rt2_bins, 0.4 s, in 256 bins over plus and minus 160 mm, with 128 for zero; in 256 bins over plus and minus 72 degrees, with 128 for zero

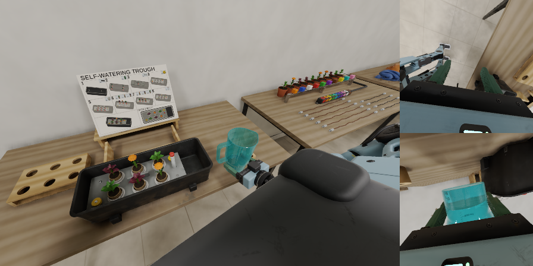R 374 -369 925, 97 5 -24, -5 100 0, 85. L 325 342 1063, 0 0 -100, 100 -2 0, 69. Base. Head -32 41. Camera 127 -44 1416, 64 -39 -66, -52 -85 0

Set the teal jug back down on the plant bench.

0 154 105 128 128 127 106 81 128 128 128 128 128 128 94 128 128 128 128 128
